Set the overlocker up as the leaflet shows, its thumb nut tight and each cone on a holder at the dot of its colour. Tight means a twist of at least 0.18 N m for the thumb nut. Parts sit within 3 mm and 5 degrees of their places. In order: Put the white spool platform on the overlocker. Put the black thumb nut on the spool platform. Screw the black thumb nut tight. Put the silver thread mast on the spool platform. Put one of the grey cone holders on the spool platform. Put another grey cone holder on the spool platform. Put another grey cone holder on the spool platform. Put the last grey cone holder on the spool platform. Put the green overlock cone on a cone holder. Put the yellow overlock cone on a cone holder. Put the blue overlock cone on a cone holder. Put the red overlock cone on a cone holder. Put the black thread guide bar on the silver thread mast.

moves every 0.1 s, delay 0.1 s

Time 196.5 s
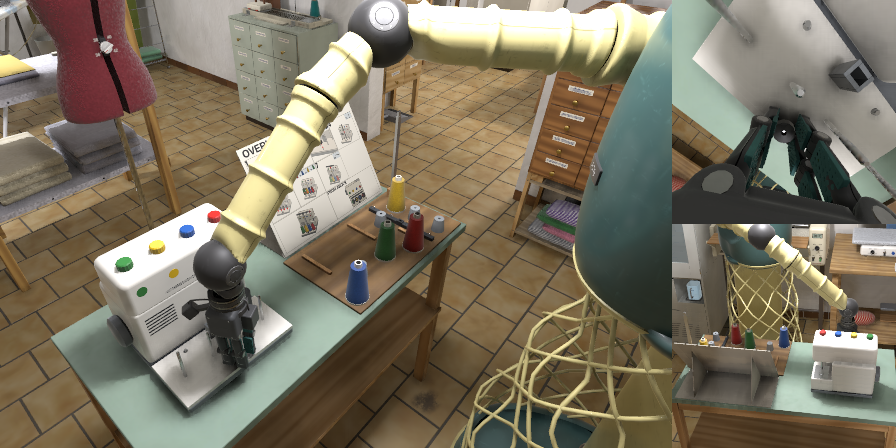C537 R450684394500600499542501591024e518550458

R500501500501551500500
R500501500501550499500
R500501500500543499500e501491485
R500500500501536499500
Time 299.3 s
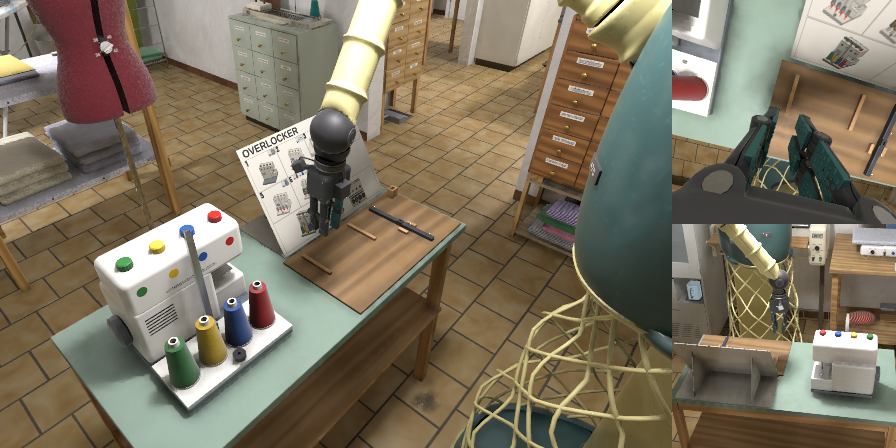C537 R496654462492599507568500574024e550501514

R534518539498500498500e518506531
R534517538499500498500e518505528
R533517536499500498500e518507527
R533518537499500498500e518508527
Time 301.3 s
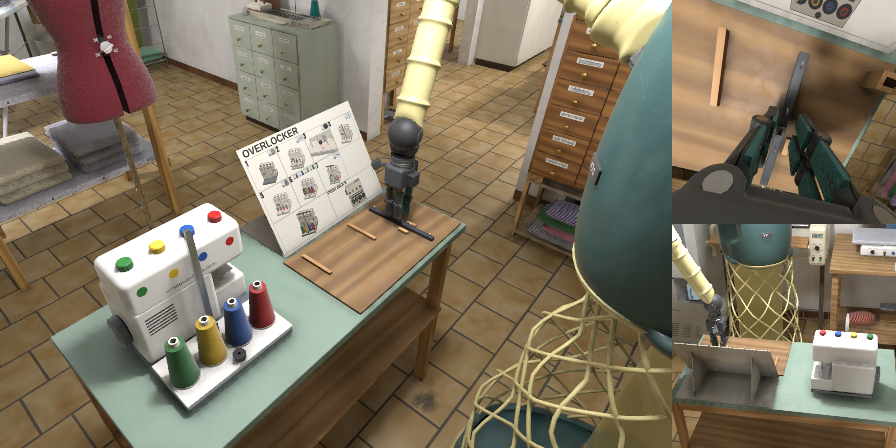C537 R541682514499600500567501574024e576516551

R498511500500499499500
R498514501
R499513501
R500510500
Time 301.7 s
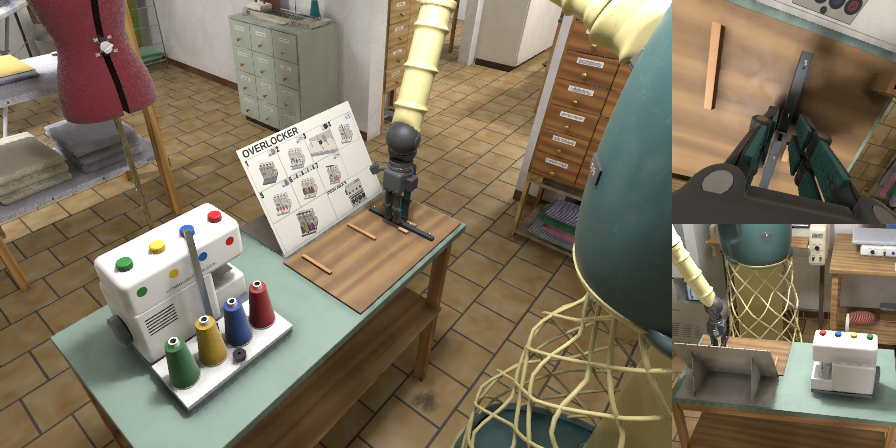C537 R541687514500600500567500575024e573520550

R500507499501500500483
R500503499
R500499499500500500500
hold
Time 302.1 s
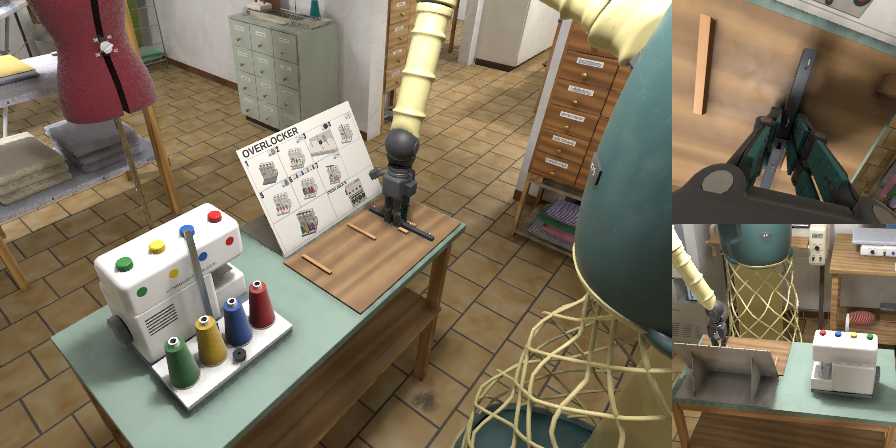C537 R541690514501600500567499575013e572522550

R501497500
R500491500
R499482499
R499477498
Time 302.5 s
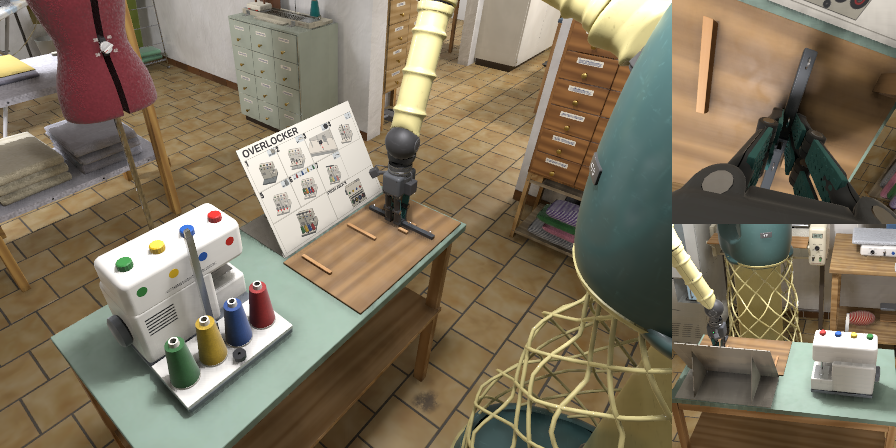C537 R541687514500600500567500575014e574518550

R499478498e509482499
R499486499
hold
hold
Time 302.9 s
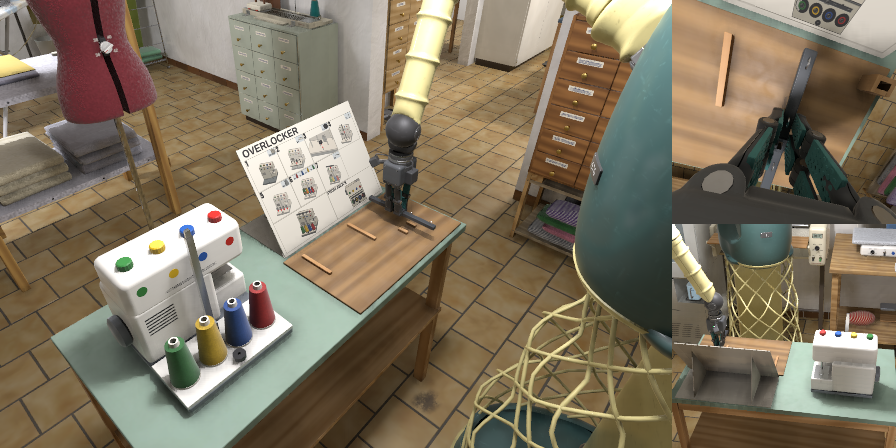C537 R540680513500600500567500575014e576513549

hold
R500487498
R498472496500499500500
R491460491500496500500e513470493
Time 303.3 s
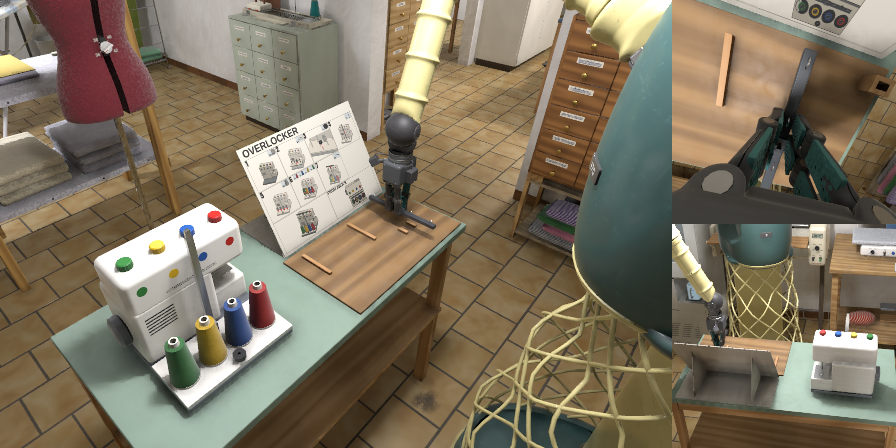C537 R540676513500600500566500575014e578508549

R484456484500493500500e512470491
R475459476500490499500e503476487
R469467469500488499500e494484485
R466475464500486500500e486492484
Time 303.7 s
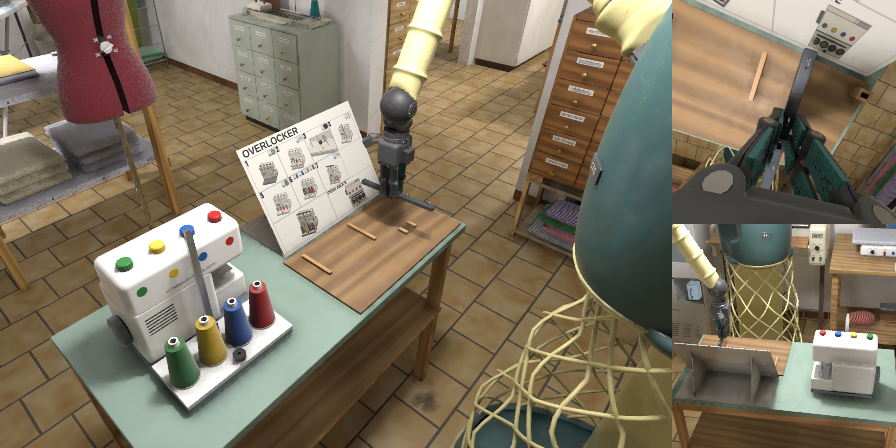C537 R532659505500600500557500582014e580498543

R464478462500485500500e482496483
R463479461500484500500e481498483
R463480462499485500500e481500484
R462480463499485500500e482501485
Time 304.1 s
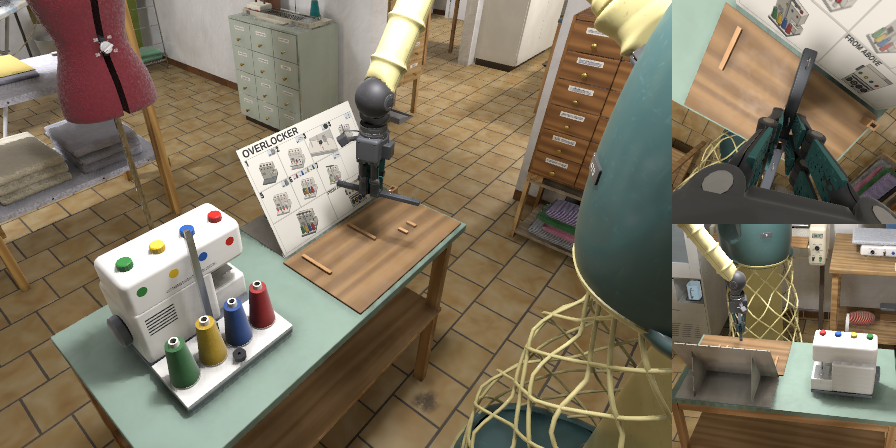C537 R516649489501600501537499593014e571496535

R461479463499485501500e482502484
R462479464500485501500e482503483
R463478464500485500500e482503483
R463478463500484500500e481504482
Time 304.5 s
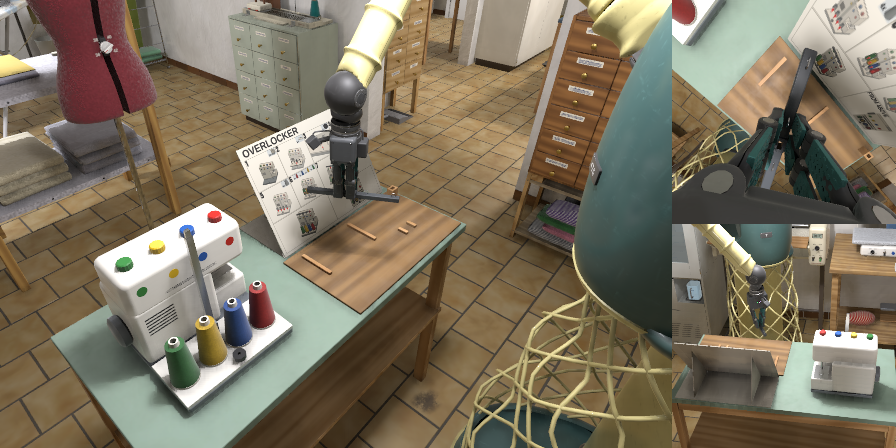C537 R500640474501600501515499599014e563498528

R464479463499485500500e480505481
R464480464499485500500e480506480
R464479464500485501500e480506479
R464478463500485501500e480507478
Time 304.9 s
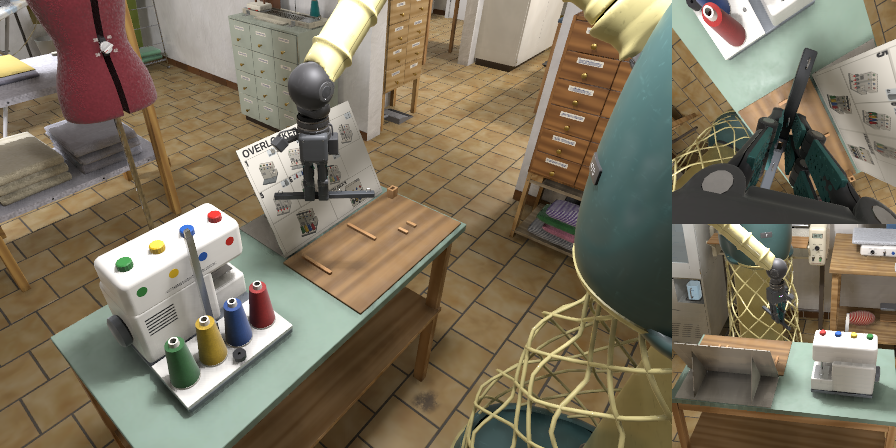C537 R484631458501600500492500600014e554500519

R463477462500485501500e480507476
R462478461500485500500e479508474
R463479462500485500500e479509472
R462479462499485501500e480509471
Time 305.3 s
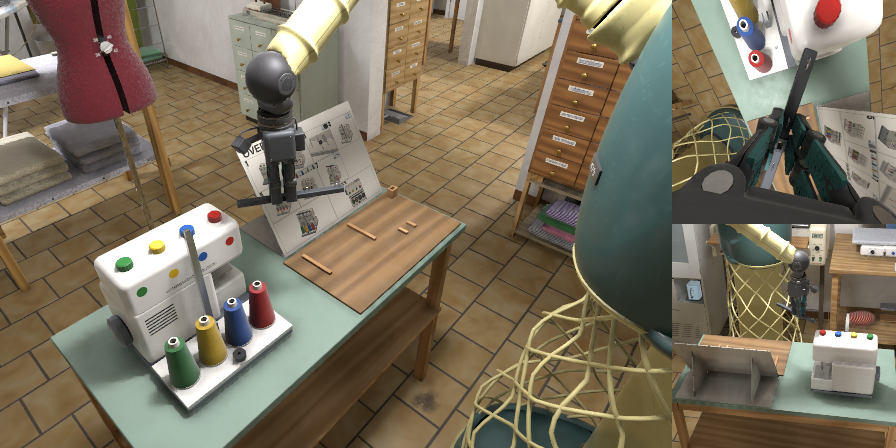C537 R468621442501600501470500595014e545504507

R463480462499485501500e480511470
R462479463500485501500e480512469
R463480465500485501500e480514468
R464480464500485501500e481513465
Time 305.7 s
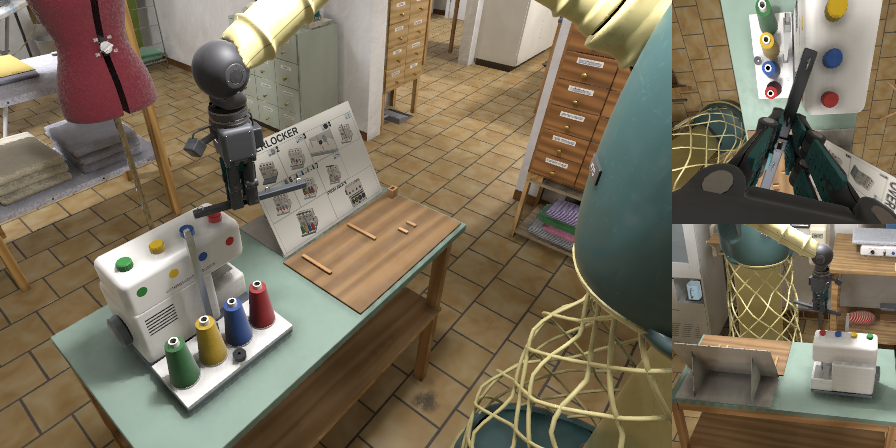C537 R451612426501600500449500586014e536509494

R465482463500485501500e482514462
R464487462500485501500e480519458
R466496465500486500500e482523459
R477511477500490501500e486521471
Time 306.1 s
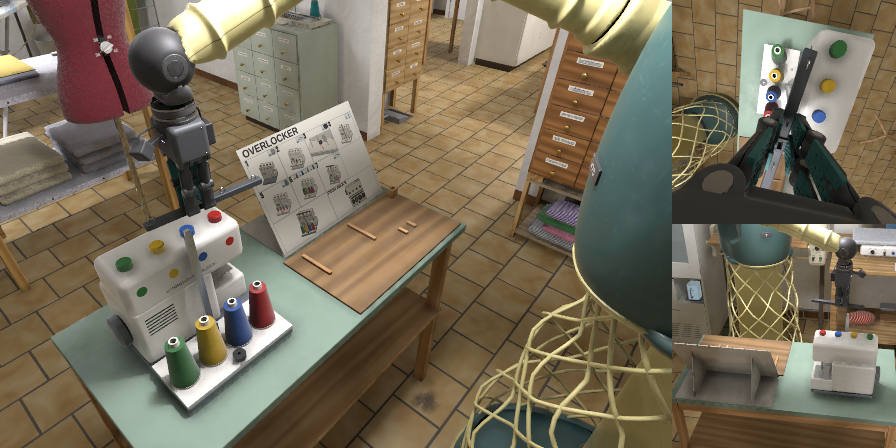C537 R436605410501600500431501572014e527518476

R490522490e492517488
R498517499
hold
R501500501500500500500
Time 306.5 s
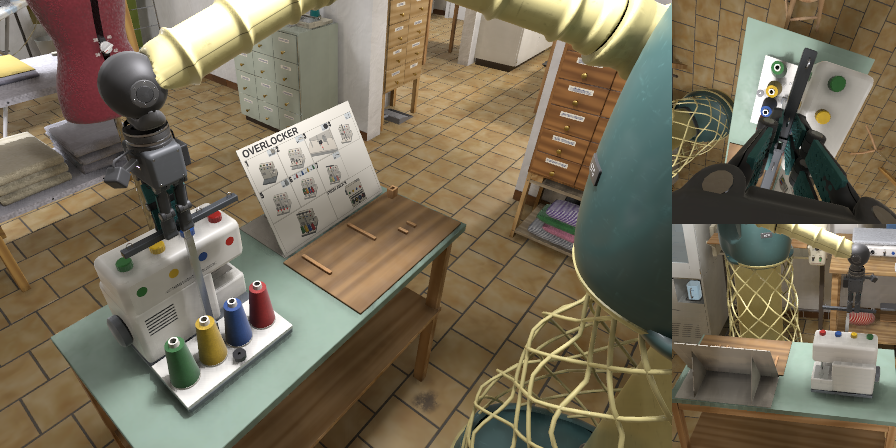C537 R431612406500600500426500568014e525522473

hold
hold
R500503501
R499505502
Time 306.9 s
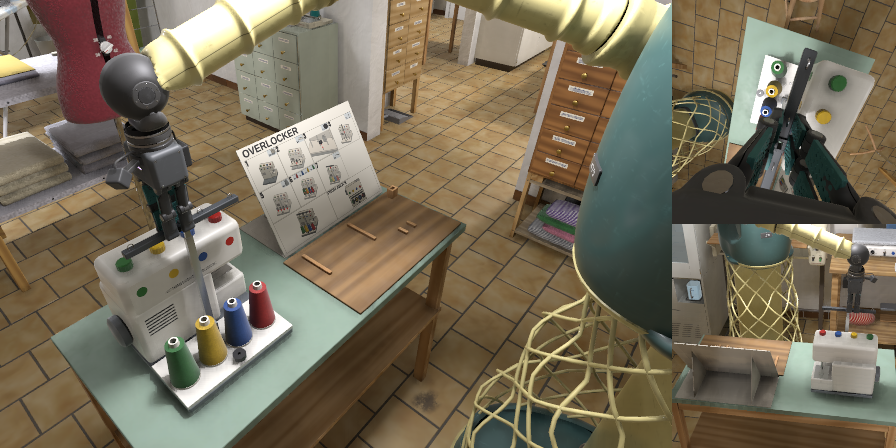C537 R431612405501600500426500568014e525523473

R499506501
R499506500
R500506500
R500506501
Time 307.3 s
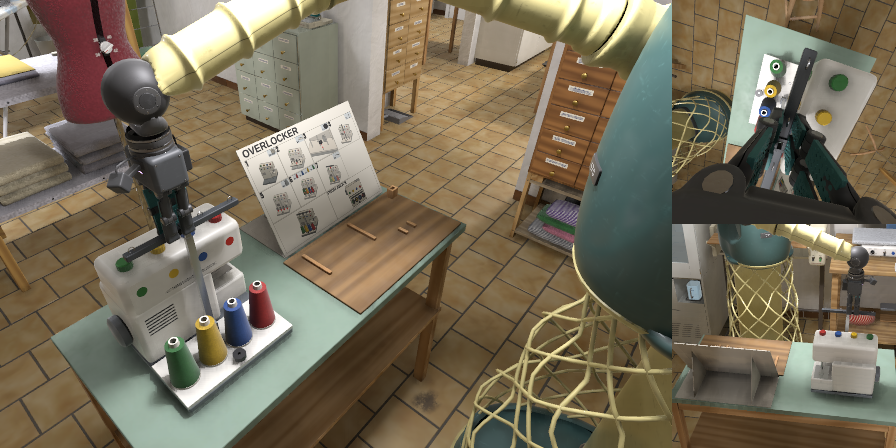C537 R431615406501600500426500568014e525524473

R500504500500500501500
hold
hold
hold
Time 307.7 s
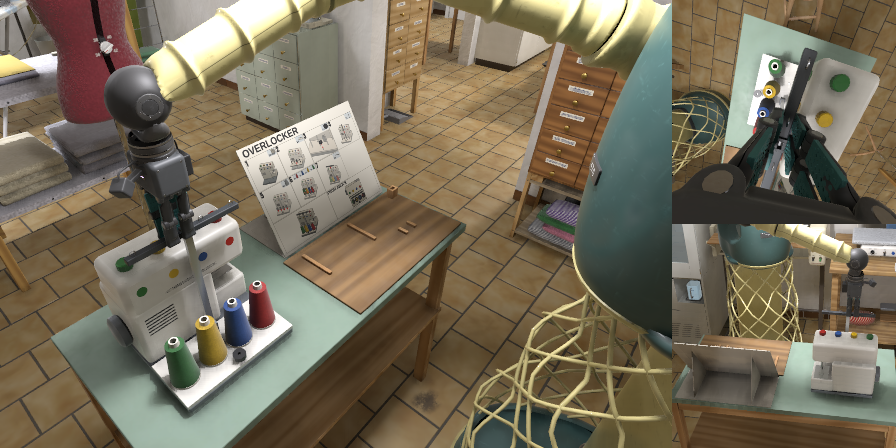C537 R430616406500600500426500568014e525524473

hold
R500502500
R500505500
R501506500
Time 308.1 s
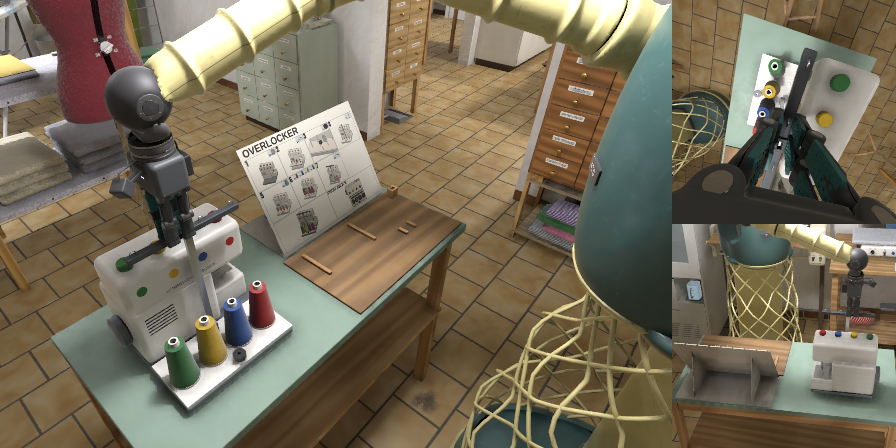C537 R430617406500600500426500568014e524525473

R501505500500500500516
R501503500
hold
hold
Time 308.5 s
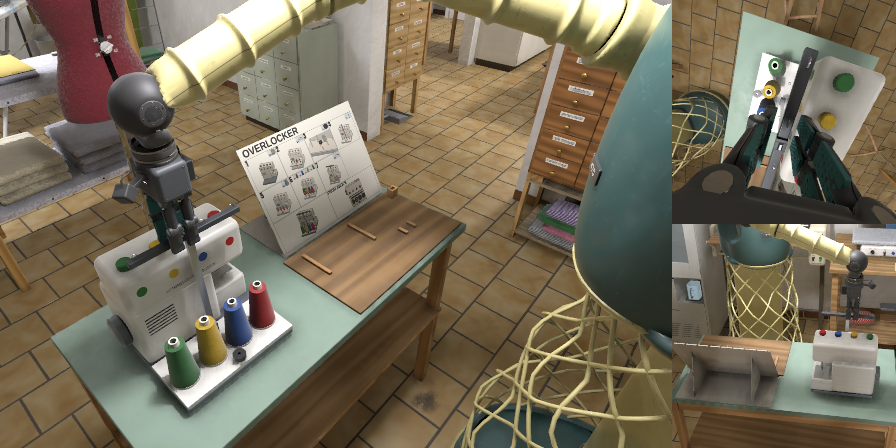C537 R431619406500600500426500568030e524525473

hold
hold
R499491500
R500481499500500500540
R507471494500500500540e505484502
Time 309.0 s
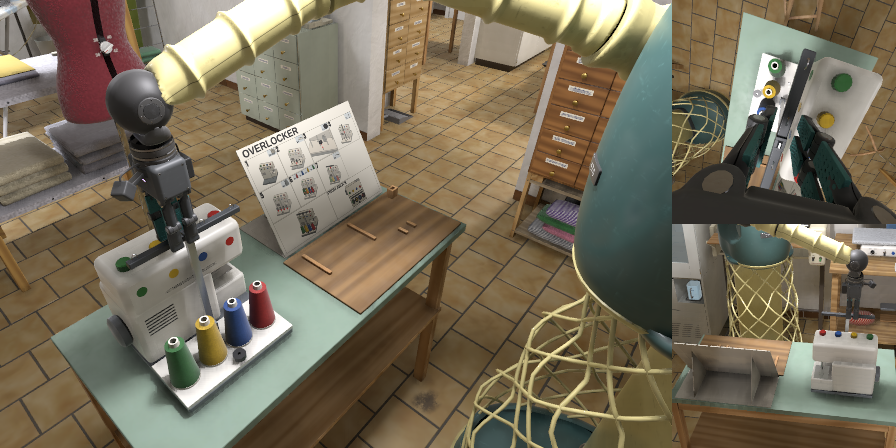C537 R430615406500600500426500568030e525523473

R516468488501500500540e507480503
R523473480501500500540
R529483473500500500540
R531488470500500500529
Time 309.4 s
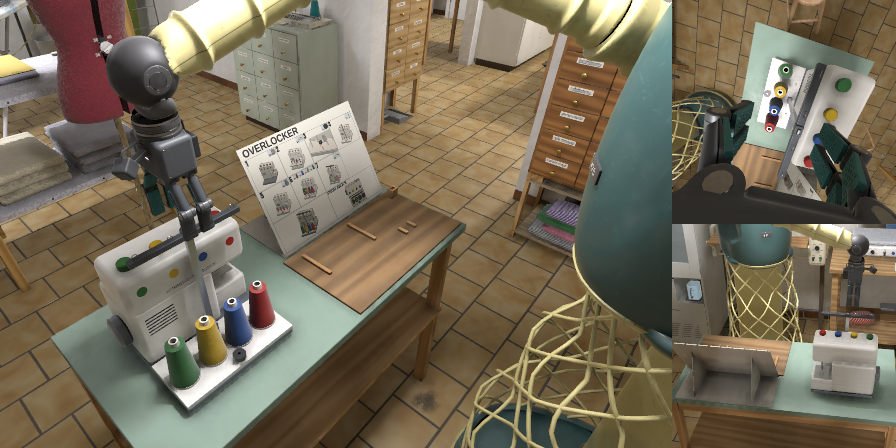C537 R440604398499600501426499568100e528513473

R530488472e506483495
R525490478e504488496
R517494485
R509497492
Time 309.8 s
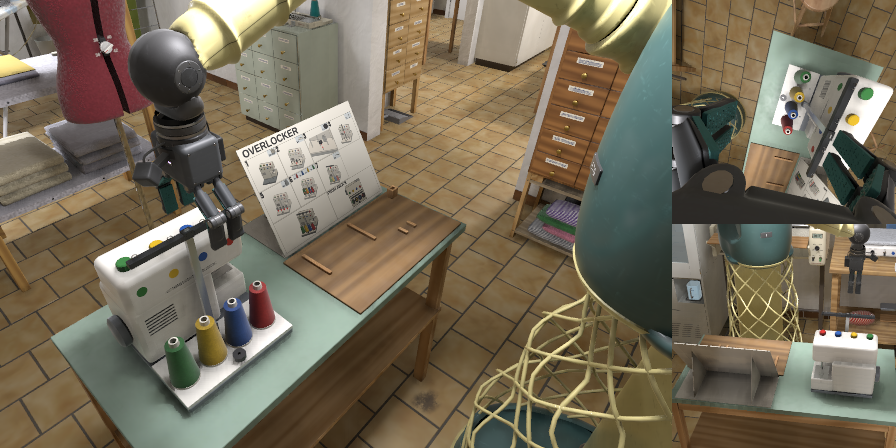C537 R450600388499600501427498568112e530507471

hold
hold
hold
R500500500
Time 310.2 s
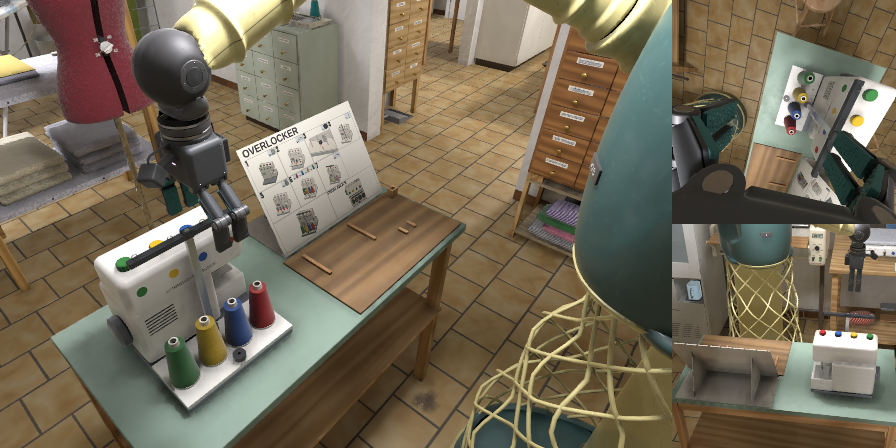C537 R451600388499600501426499568112e531507471

hold
hold
hold
hold
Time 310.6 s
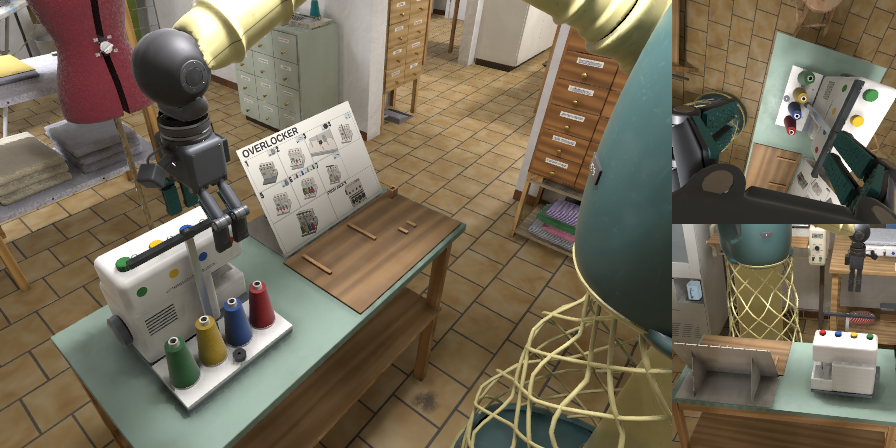C537 R451600388499600501426499568112e531507470

hold
hold
hold
hold
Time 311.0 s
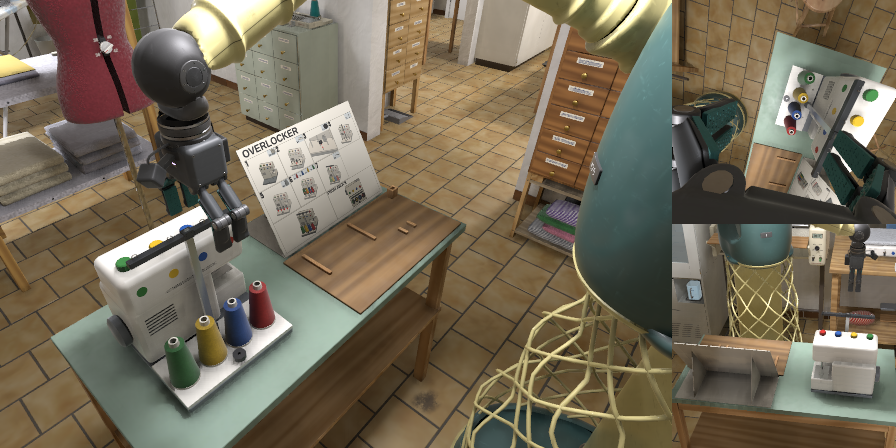C537 R451600388499600501426499568112e531507470

done
